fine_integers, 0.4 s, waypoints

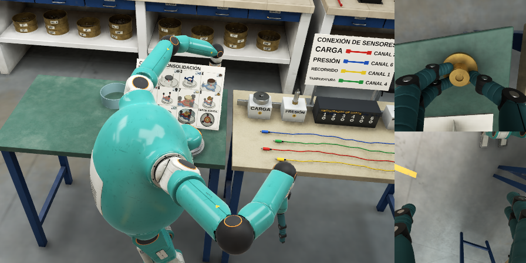R 297 -383 162, 0 0 -100, 0 100 0, 126, tips 0 -75 146, 12 74 147, -12 74 147. L 504 545 28, -1 1 -100, 79 -62 -1, 19, tips 0 19 145, 12 -18 146, -12 -16 146. Base. Camera -279 -1013 1260, 31 68 -66, 92 -38 4
29679,-38285,16177,26,-31377,-21,12610,0,-7490,14558,1151,7365,14673,-1151,7366,14673,50392,54472,2753,-28134,-13678,106,1907,0,1930,14509,1152,-1780,14618,-1151,-1594,14616,0,0,0

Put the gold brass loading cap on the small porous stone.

29664,-38383,16086,26,-31375,-21,12610,0,-7487,14560,1152,7360,14675,-1152,7360,14675,50468,54657,3353,-28208,-13540,77,407,0,651,14096,1151,-788,14313,-1152,-603,14313,-74,42,2
